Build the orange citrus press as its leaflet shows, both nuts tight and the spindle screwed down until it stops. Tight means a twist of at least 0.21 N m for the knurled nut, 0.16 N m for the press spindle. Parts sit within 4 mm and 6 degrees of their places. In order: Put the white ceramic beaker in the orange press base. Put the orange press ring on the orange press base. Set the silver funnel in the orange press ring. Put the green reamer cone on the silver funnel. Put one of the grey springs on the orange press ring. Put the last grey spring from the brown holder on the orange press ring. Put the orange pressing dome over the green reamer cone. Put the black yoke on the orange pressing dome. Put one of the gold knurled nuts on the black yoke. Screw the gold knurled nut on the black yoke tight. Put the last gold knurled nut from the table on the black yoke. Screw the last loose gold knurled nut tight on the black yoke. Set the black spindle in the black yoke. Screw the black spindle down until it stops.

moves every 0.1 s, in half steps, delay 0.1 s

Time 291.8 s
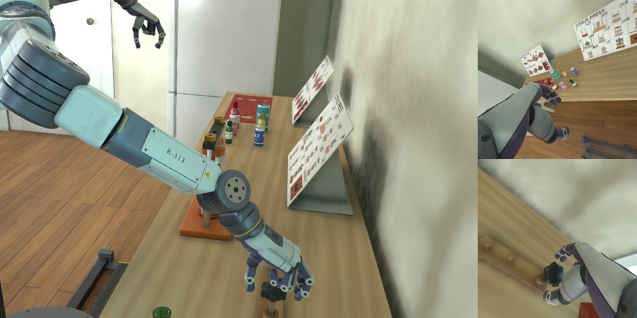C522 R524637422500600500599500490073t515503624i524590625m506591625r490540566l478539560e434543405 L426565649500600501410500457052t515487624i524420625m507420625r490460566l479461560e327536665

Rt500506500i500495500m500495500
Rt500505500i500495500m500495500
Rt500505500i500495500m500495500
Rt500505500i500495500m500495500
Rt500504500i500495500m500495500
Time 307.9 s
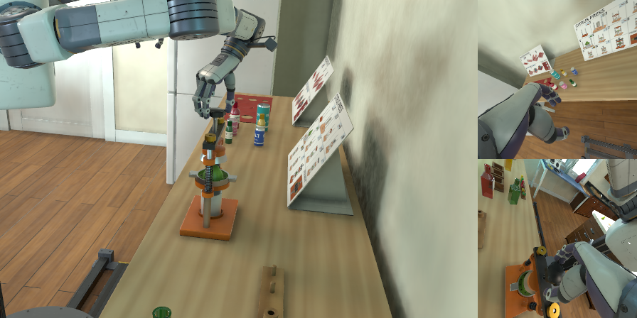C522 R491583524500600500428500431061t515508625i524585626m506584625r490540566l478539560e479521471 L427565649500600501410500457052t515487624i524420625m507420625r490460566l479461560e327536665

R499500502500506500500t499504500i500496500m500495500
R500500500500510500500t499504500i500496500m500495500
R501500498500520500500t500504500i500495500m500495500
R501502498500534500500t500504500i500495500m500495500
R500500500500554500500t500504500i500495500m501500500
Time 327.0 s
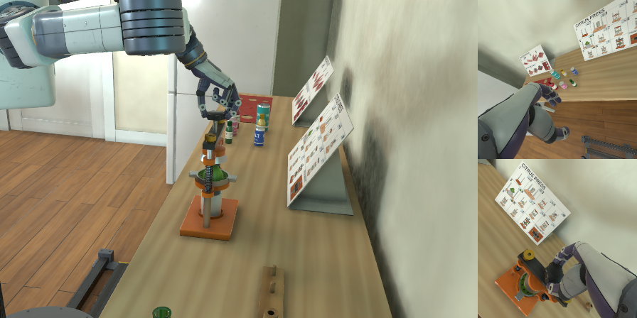C522 R490585524499600502600501507040t515520624i524573626m506576626r490542556l478541551e467524436 L427565649500600501410500457052t515487624i524420625m507420625r490460566l479461560e327536665

R498496499498612499500
R498496499498612499500
R500496500498612499500
R499496502498610499500
R499496502498600499500
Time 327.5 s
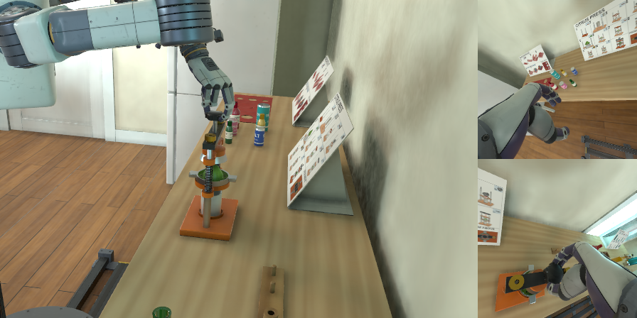C522 R491585524501600502567501426040t514519625i523572626m506576626r490542556l478541551e476523459 L427565649500600501410500457052t515487624i524420625m507420625r490460566l479461560e327536665

R500496500500586500500
R500496500500556500500
R500496500500528500500t503517496m500489497r500501500l500501500
Rt503515497i500494499m500490497
Rt503512498i500496499m500492498
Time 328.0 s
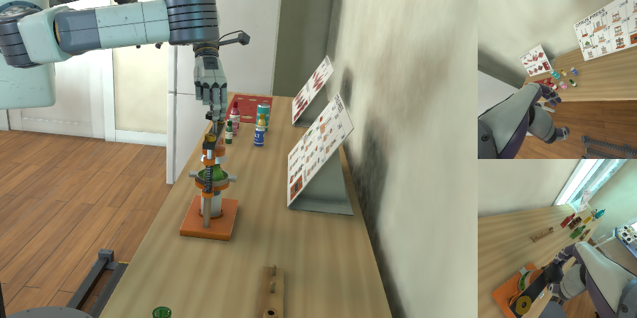C522 R490585524502600501523501403040t514519624i523572626m506576626r490542556l478542551e479524469 L427565649500600501410500457052t515487624i524420625m507420625r490460566l479461560e327536665

Rt503513498m500491498
Rt501508499i500497500m500495499e496480502
R500496500500498500500t500501500i500499500m500499500
R500496500500490500500t500498500i500502500m500502500e493472502
R499496502500476500500t500497500i500504500m500504500e492468501
R500498503498456499500t500493499i500509499m500507499r500499501l500499501e489464491
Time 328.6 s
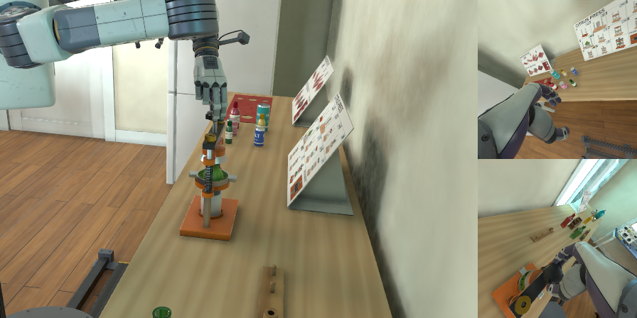C522 R490584524502600501525501403043t514518625i524573626m507577626r490543556l478542551e478520469 L426565649500600501410500457052t515487624i524420625m507420625r490460566l479461560e327536665

R500500500497428500500t501487499i500517499m500512499r500499504l500500503
R501502498497404500500t501489499i500513499m500509499l500499504e484484449
R500502497497388500500t501494500i500506500r500499507l501498506
R498502499498378499500m500501500l501497504
R498500499498374499500r500499505l500499502e463512392
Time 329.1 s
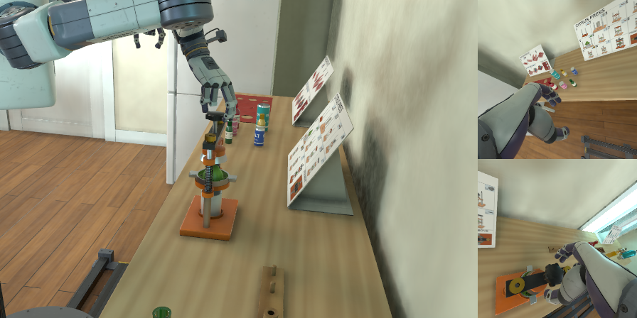C522 R491584524501600501575499434069t515505624i524590625m507589625r490541561l478541555e475515461 L426565649500600500410500457052t515487624i524420625m507420625r490460566l479461560e327536665

R498500499498374499500r500500502l500500502
R498500499497374500500r500500502
R498500499499376502500e437540382
R500500500500384500500
R500500500502390501500
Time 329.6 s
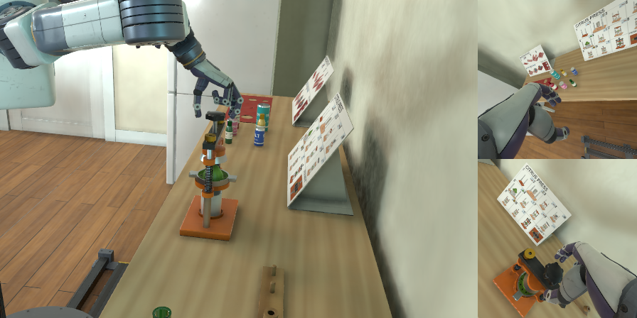C522 R490584524501600499596500529069t515505624i524588625m507589625r490540566l478540559e465521435 L426565649500600500410500457052t515487624i524420625m507420625r490460566l479461560e327536665

R500502500502402501500
R501500498502408501500
R503500500502412501500e490512487
R504500501502414501500
R503500502502414501500e516524512
